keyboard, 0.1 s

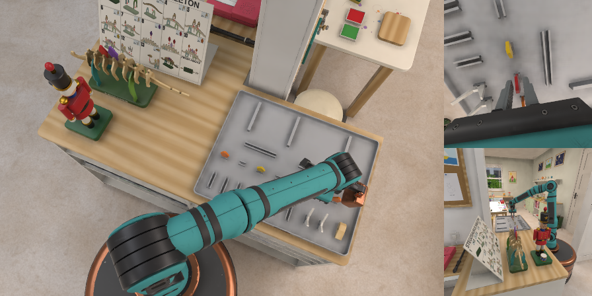R 323 1102 259, 0 100 0, 39 0 92, 21. Base. Camera 1146, 1 94 34, 100 -1 0

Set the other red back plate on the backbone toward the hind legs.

> s1 x21
